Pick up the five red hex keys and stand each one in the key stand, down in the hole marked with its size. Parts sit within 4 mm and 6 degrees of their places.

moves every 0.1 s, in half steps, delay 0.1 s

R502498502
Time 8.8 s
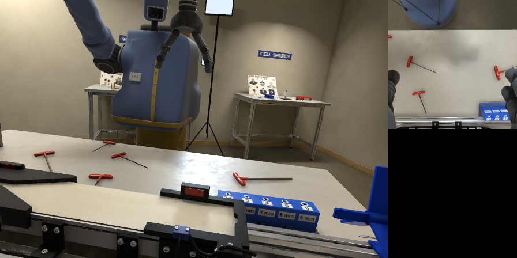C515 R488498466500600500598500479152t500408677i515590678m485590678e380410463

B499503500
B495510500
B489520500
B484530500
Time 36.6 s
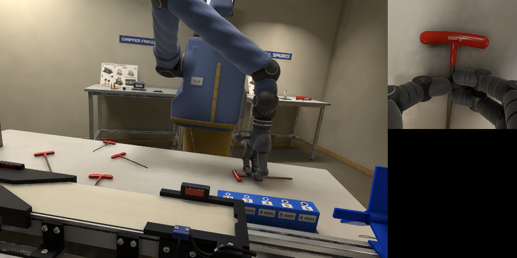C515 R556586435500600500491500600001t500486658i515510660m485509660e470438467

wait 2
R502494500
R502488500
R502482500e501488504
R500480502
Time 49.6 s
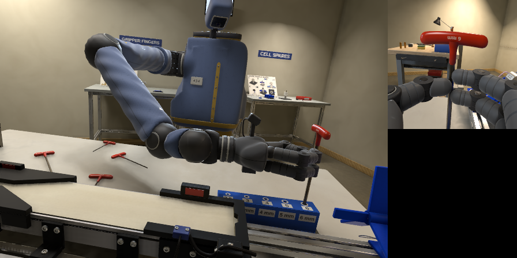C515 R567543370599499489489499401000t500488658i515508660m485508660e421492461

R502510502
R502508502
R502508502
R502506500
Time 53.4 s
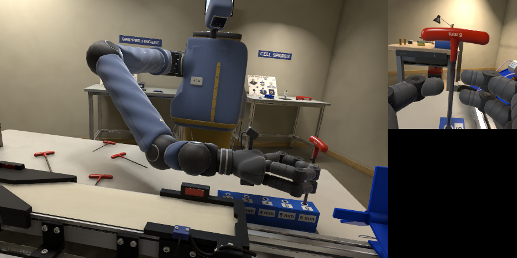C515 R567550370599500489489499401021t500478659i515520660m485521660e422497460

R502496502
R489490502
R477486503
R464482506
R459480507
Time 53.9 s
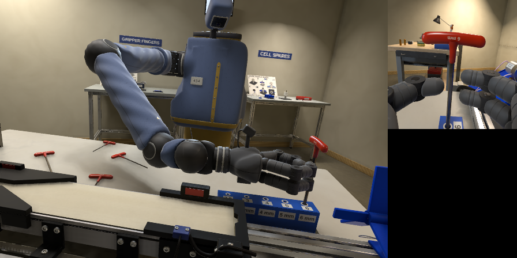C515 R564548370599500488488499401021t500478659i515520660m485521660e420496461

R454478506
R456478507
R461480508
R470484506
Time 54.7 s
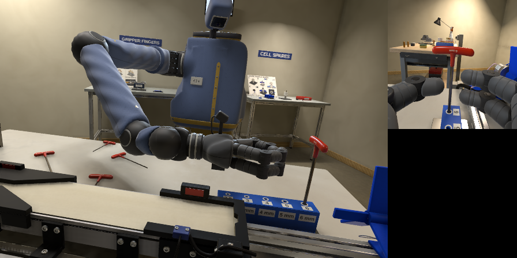C515 R550543372599500488488499401021t500478659i515520660m485521660e408491465

R502496502
R495496505506500501500e500498498
R488496508510500502500
R479494510515500505500
R470496514521500507500
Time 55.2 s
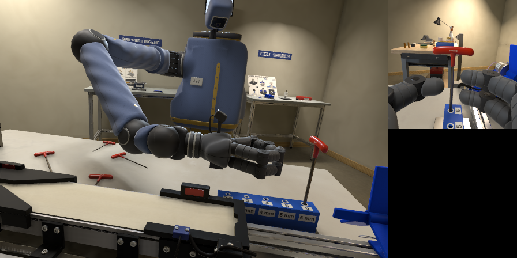C515 R549542372599501488488503401021t500478659i515520660m485521660e407489466

R461492518527502508500
R455490519531502509500
R453490518535502510500
R453494520534502512500
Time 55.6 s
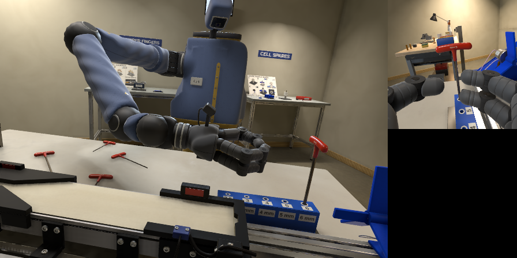C515 R540541376599508488487522403021t500478659i515520660m485521660e399482470

R454492521532504511500
R454490521532504511500
R454490521532504511500
R453490518533506509500
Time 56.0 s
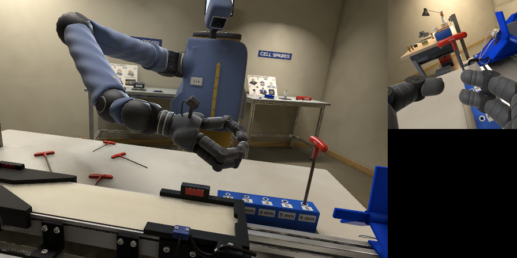C515 R530541380598518488481545412021t500478659i515520660m485521660e390474477

R454490521533508509500
R453490520532508511500
R454492523532508511500e463484531
R454494523532508511500e461496530
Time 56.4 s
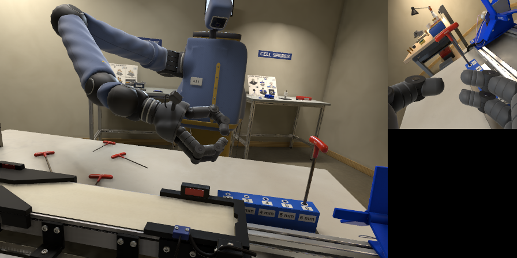C515 R519539384595527488473563427021t500478659i515520660m485521660e382467484

R453496520532510511500e469486528
R455494519532510511500
R457494519532510511500
R455492519530512511500
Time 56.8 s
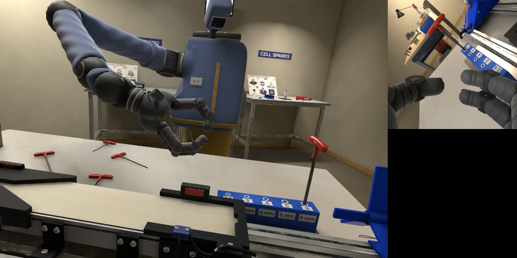C515 R508539388592537489463577447021t500478659i515520660m485521660e374463491

R453496518530514511500
R453496518530514511500
R453496518530514511500
R453494520530514511500
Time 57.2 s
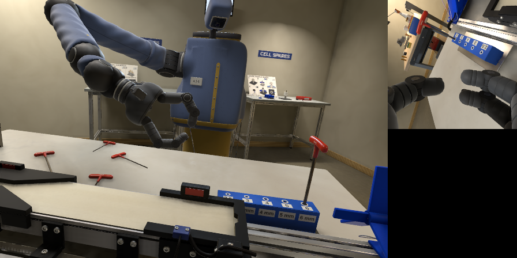C515 R497539392588546489453583471021t500478659i515520660m485521660e369458497

R456496523530514511500
R456496521528516512500
R454498521528518512500e478496524
R454498521528518510500
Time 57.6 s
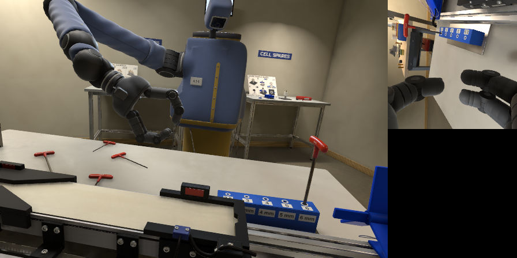C515 R486539397583554490445583496021t500478659i515520660m485521660e365453504

R454500521528518510500
R457500519528518512500
R457500519526518512500
R455500519526520512500
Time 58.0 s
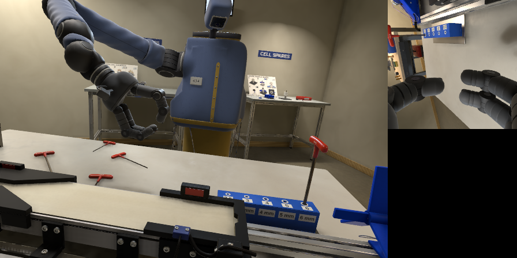C515 R476539401578562491440577521021t500478659i515520660m485521660e361451509

R453500518526522512500
R455502519526522512500
R454502521524522511500e490496516
R456504521524522511500e486506515
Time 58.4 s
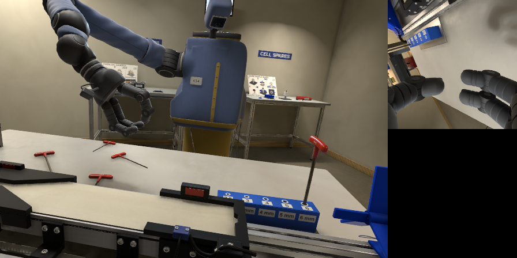C515 R465540405571570491441566546021t500478659i515520660m485521660e358447514

R456504521524522511500e489504512
R454504521524522511500
R456504521522524513500
R459504520522524513500
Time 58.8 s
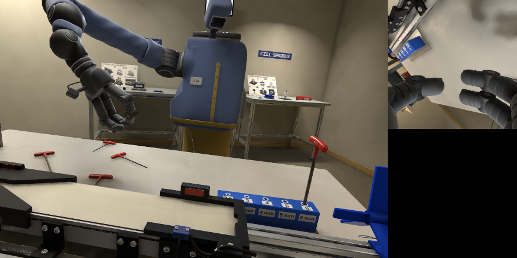C515 R454542409564576493446552566021t500478659i515520660m485521660e355447519

R455504519522524513500
R453506518520526513500
R453508520520528513500
R454506521520526513500e494502509
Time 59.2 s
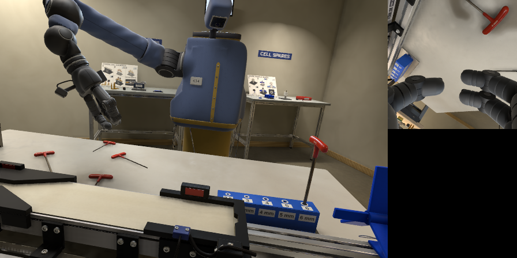C515 R444544413556582493457536583021t500478659i515520660m485521660e353445523

R455506519520526513500e490512506
R457508519518528512500
R454508521518528512500
R456508521516528512500
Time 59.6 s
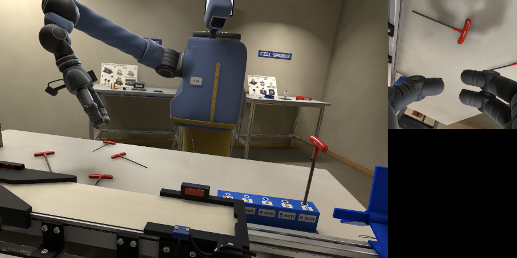C515 R433546417548587494474520594021t500478659i515520660m485521660e351446526

R457510519515528514500
R454512521515528514500
R455512519515530514500
R455512519513530513500e493510505
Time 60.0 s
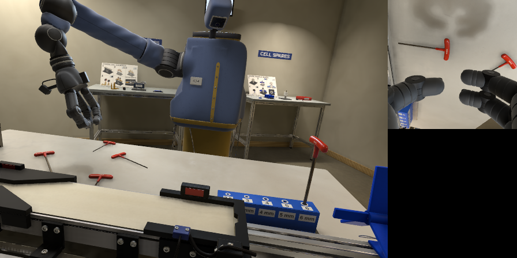C515 R422549422540592495494508600021t500478659i515520660m485521660e349446529

R456510521513530513500e486522507
R456512523512530513500e489520506
R456514521512530513500
R457512519512530513500
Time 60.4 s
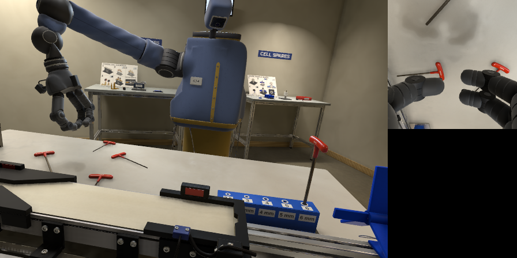C515 R411552426530595496517498599021t500478659i515520660m485521660e347449531

R457512519511532515500
R454510521509532514500
R454512521507530514500
R455514519507532514500
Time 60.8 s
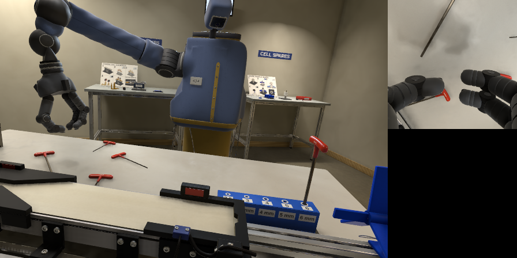C515 R401556430521598498540494591021t500478659i515520660m485521660e345449533

R457514519507532514500e500500502
R457514519505532513500
R457512519505532513500
R457512519505530513500e502494502
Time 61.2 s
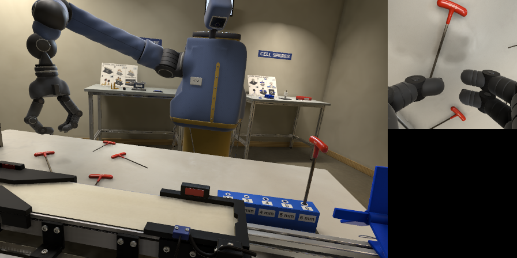C515 R390559434511599498562494578021t500478659i515520660m485521660e344450536

R462512516504528511500e503488503
R468508513502524511500e500498502
R477504511502518509500
R486504509501512506500
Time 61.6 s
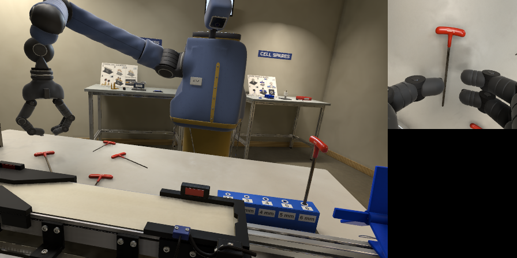C515 R381562437503600500577498563021t500478659i515520660m485521660e344448537

R493500505
hold
hold
hold
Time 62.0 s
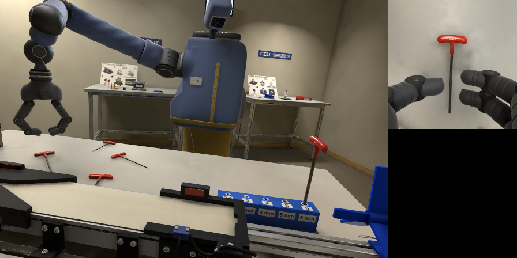C515 R379563439501600500581500559021t500478659i515520660m485521660e343449538

R502508500
R502518500
R502526500
R502530498
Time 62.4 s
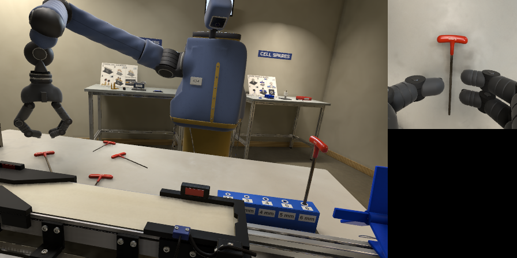C515 R379566438500600500581500559021t500478659i515520660m485521660e343450537

R504536499500498500500
R505538497
R503538497e504516482
R502538498500500502500
